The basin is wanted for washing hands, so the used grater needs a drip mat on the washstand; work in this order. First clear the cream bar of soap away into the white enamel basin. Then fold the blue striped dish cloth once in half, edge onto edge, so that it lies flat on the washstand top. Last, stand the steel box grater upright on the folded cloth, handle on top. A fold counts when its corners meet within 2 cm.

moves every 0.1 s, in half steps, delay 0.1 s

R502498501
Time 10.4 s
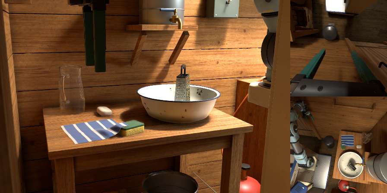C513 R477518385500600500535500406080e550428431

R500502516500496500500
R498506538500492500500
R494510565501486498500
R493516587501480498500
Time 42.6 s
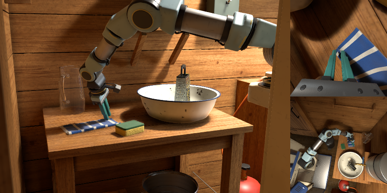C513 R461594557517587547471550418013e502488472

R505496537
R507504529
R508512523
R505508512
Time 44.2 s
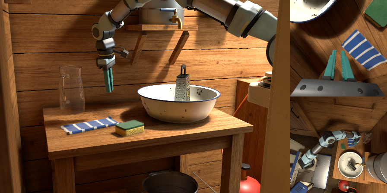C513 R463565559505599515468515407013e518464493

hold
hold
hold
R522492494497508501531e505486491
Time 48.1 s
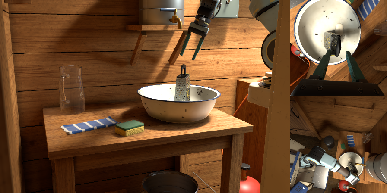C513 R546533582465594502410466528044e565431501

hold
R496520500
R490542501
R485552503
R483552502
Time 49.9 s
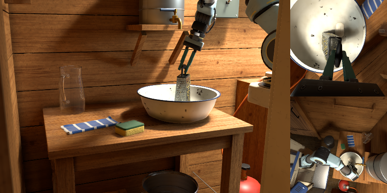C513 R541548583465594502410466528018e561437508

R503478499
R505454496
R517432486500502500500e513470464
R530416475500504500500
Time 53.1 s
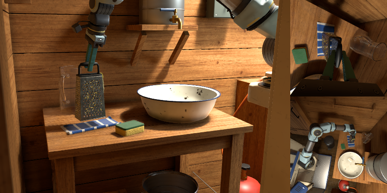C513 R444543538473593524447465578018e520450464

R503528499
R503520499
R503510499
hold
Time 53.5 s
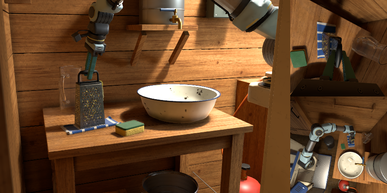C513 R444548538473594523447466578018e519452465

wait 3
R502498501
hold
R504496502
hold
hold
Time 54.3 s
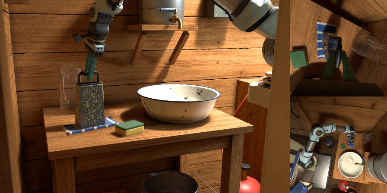C513 R444548539473594523447466578018e519452465

hold
R501498498500500500527
hold
hold
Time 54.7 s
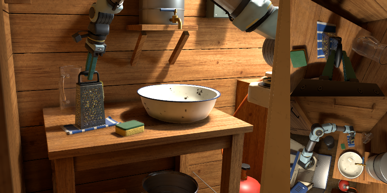C513 R444548539474594523447466578029e519452465

hold
hold
hold
R504490497
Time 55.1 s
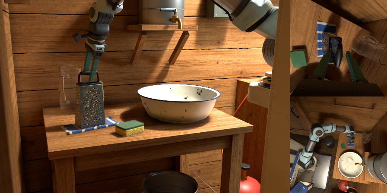C513 R444548539474594523447466578045e519452465

R508474493
R517454486
R528438481
R544436474
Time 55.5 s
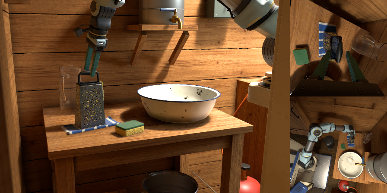C513 R447542537473594523447466578045e521449463

R559442464
R567450461
R567458461
R557468467
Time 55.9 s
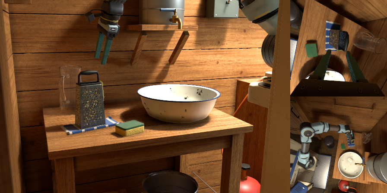C513 R459530529473593523447465577045e533436457

R540476476
R524486486
hold
hold
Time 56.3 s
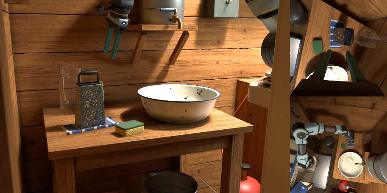C513 R467526525473593523447466578045e542430453

hold
hold
hold
hold
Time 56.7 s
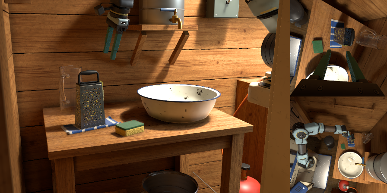C513 R467526525474594523447466578045e542430453

hold
hold
hold
hold
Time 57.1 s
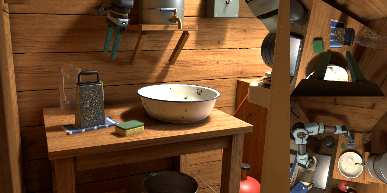C513 R467526525474594523447466578045e542430453

done
